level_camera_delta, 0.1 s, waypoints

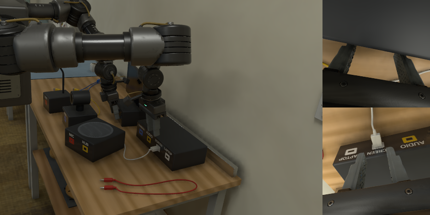R 32 515 1038, 15 98 9, -52 1 85, 33. L -139 599 1335, 24 97 10, 36 0 -93, 60. Base. Camera 635, 4 38 92, 99 -12 0

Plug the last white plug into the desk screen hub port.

R502501500500500500500 L504484501501500498500 B500500500
